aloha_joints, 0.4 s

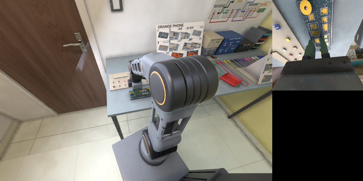R joints 11 -1 127 0 53 94, 380 -60 40, 0 0 -100, -97 26 0, 19. Torso joints 372. Base. Head -27 51. Camera 8 131 545, 56 -29 -77, -46 -89 0
[0.187, -0.010, 2.220, 0.003, 0.933, 1.645, 0.20, 0.372, 0.000, 0.000, 0.000, -0.478, 0.882]

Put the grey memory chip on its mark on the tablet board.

[0.316, 0.042, 2.087, 0.003, 1.011, 1.505, 0.20, 0.372, 0.000, 0.000, 0.000, -0.476, 0.880]
